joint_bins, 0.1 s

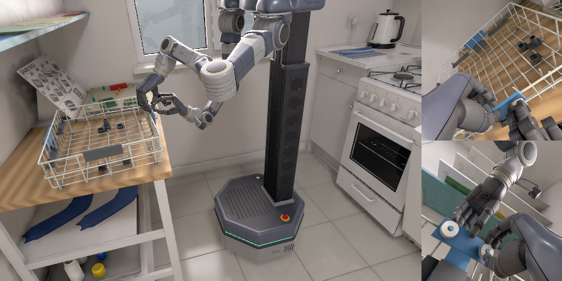R joints -36 8 -14 64 -142 -68 135, 499 55 934, 100 9 -1, 1 0 100, 13, tips 14 35 123, 24 64 125, 6 63 125, -10 43 56, -22 41 51. L joints 33 74 -85 103 40 -88 73, 517 98 954, 0 0 -100, -99 -12 0, 1, tips 15 -39 124, 20 -55 125, 4 -55 125, -12 -54 122, -28 -53 109. Torso joints 577. Base. Camera 496 1066 1328, -18 -85 -50, -97 24 -6

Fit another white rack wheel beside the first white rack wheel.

128 128 128 128 128 128 128 0 127 124 130 129 130 129 128 130 130 128 128 128 128 128 128 128 128 128 128 128 128 128 0 128 128 128 128 128 128 128 128 128 128 128 128 128 128 128 128 128 128 128
